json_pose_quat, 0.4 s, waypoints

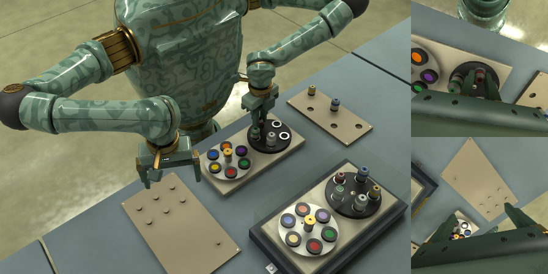R 431 -299 1042, 0 0 -100, -49 -87 0, 108. L 321 70 909, 1 0 -100, -9 100 0, 23. Camera 936 -494 1764, -58 34 -74, 58 81 -8
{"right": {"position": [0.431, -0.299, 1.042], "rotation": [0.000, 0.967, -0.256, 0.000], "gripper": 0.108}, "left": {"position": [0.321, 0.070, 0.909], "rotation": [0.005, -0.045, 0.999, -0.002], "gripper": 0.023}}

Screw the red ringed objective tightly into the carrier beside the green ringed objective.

{"left": {"rotation": [0.003, 0.273, 0.962, -0.003], "gripper": 0.017}}
